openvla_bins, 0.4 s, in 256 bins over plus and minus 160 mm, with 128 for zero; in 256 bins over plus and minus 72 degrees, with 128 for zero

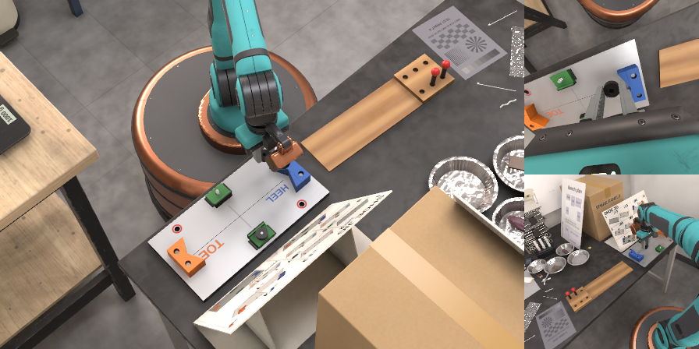R 4 -49 1677, 5 50 86, 82 -52 26, 25. Camera 1528, -4 -51 -86

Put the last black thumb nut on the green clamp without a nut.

72 159 123 127 115 106 0
